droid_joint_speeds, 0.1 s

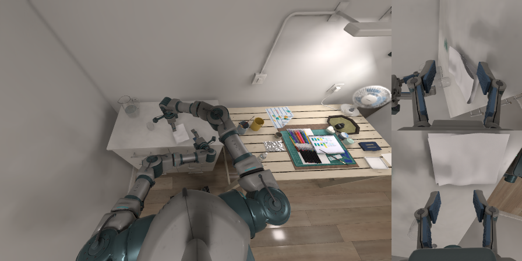R joints 94 0 -113 53 -73 74 -50, 593 4 940, 0 0 -100, -99 -16 0, 53. L joints 58 -11 -101 76 -7 -101 -164, 513 -127 899, 91 21 -35, -34 -8 -94, 66. Torso joints 410. Base. Head -15 58. Camera 64 -20 1699, 51 -14 -85, -26 -97 0

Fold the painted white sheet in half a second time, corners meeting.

[-0.28, -0.37, 0.01, -0.90, 0.02, 0.07, -0.39, 0.78, 0.00, 0.00, 0.00, 0.00, 0.00, -0.01, 0.00, 0.31, 0.000, 0.000, 0.000, 0.00, 0.00, 0.00]
